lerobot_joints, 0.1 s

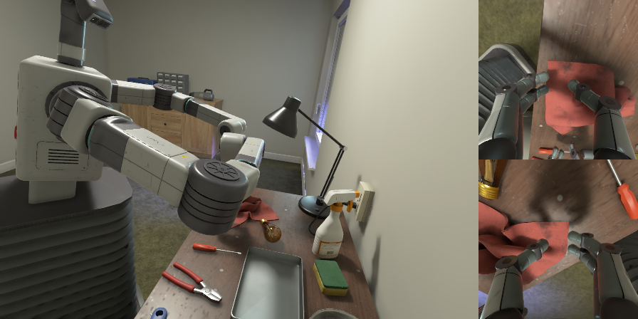R joints 73 63 -73 112 -104 87 36, 464 -252 826, 0 0 -100, -98 -19 0, 29, tips 0 -24 146, 12 23 147, -12 23 147. L joints 96 6 -100 67 -90 79 25, 559 -75 826, 0 0 -100, 81 -59 0, 29, tips 0 24 146, 12 -22 146, -12 -22 146. Torso joints 204. Camera 49 -885 1297, 54 77 -35, 83 -54 9
{"right_j1.pos": 72.9, "right_j2.pos": 63.2, "right_j3.pos": -73.1, "right_j4.pos": 112.3, "right_j5.pos": -104.5, "right_j6.pos": 87.3, "right_j7.pos": 36.4, "right_grip.pos": 23, "right_thumb_x.pos": 0.0, "right_thumb_y.pos": -23.9, "right_thumb_z.pos": 145.7, "right_index_x.pos": 11.5, "right_index_y.pos": 22.8, "right_index_z.pos": 146.6, "right_middle_x.pos": -11.5, "right_middle_y.pos": 22.5, "right_middle_z.pos": 146.6, "left_j1.pos": 96.3, "left_j2.pos": 6.1, "left_j3.pos": -99.8, "left_j4.pos": 67.1, "left_j5.pos": -89.8, "left_j6.pos": 79.1, "left_j7.pos": 25.0, "left_grip.pos": 23, "left_thumb_x.pos": 0.0, "left_thumb_y.pos": 23.9, "left_thumb_z.pos": 145.6, "left_index_x.pos": 11.5, "left_index_y.pos": -22.3, "left_index_z.pos": 146.2, "left_middle_x.pos": -11.5, "left_middle_y.pos": -22.3, "left_middle_z.pos": 146.2, "t1.pos": 203.7}

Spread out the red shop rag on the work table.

{"right_j1.pos": 71.7, "right_j2.pos": 62.8, "right_j3.pos": -73.6, "right_j4.pos": 111.3, "right_j5.pos": -105.5, "right_j6.pos": 86.0, "right_j7.pos": 37.4, "right_grip.pos": 24, "right_thumb_x.pos": 0.0, "right_thumb_y.pos": -23.9, "right_thumb_z.pos": 145.8, "right_index_x.pos": 11.5, "right_index_y.pos": 23.1, "right_index_z.pos": 146.7, "right_middle_x.pos": -11.5, "right_middle_y.pos": 22.9, "right_middle_z.pos": 146.7, "left_j1.pos": 95.1, "left_j2.pos": 5.8, "left_j3.pos": -100.4, "left_j4.pos": 66.2, "left_j5.pos": -90.4, "left_j6.pos": 78.0, "left_j7.pos": 24.9, "left_grip.pos": 23, "left_thumb_x.pos": 0.0, "left_thumb_y.pos": 23.9, "left_thumb_z.pos": 145.6, "left_index_x.pos": 11.5, "left_index_y.pos": -23.5, "left_index_z.pos": 146.2, "left_middle_x.pos": -11.5, "left_middle_y.pos": -23.5, "left_middle_z.pos": 146.1, "t1.pos": 203.6}
